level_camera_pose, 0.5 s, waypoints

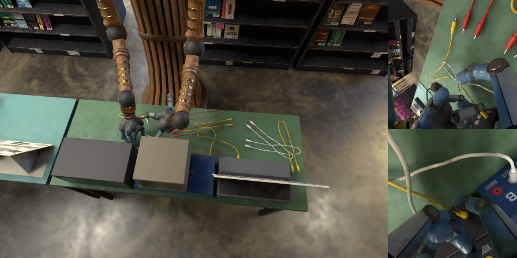R -368 1224 467, -3 85 -53, -4 -53 -85, 0, tips 0 17 152, 17 0 179, 0 -24 111, -15 -1 177. L -221 1144 582, -48 77 42, 80 58 -13, 25, tips 0 22 163, 144 0 160, 0 -22 163, -146 0 157. Base. Camera 2061, -2 91 41, 100 3 0
R408806367497585447496447415000t500500500i500500500m500500500r500500500 L445786396452577542580558487025t500500500i500500500m500500500r500500500 B500500500

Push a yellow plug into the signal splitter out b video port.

R409790387519583447493447415000t500502499i500499500m500498502r498501501 L445786402451582531587547512025i503500497m500500499
